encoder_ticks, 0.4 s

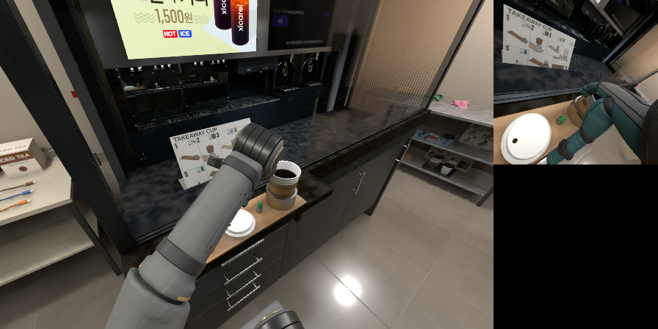R joints 99 -57 31 116 45 78 -11, 321 -113 319, 13 8 -99, 59 -80 2, 81, tips 13 -23 96, 18 101 97, 3 102 98. Torso joints 541. Base. Camera 13 111 651, 69 -46 -56, -55 -83 0
3176,1398,2403,3373,2559,2939,1928,81,13,-23,96,18,101,97,3,102,98,541,0,0,2048

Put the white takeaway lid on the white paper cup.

3112,1239,2507,3487,2556,2888,1948,81,12,-23,96,18,101,96,3,102,98,541,0,0,2048
